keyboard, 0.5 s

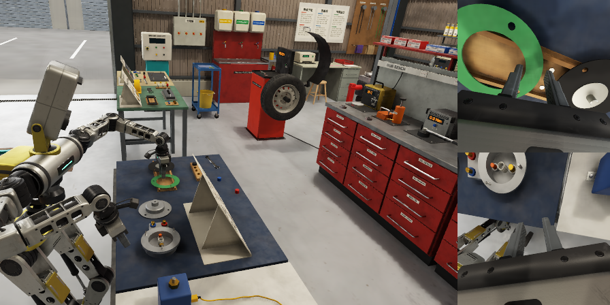R -296 709 845, 21 93 30, 61 12 -78, 29. L -309 861 1576, 0 100 0, -43 0 90, 38. Base. Camera 886, 3 41 91, 100 -6 0

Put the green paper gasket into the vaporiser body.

L> x7
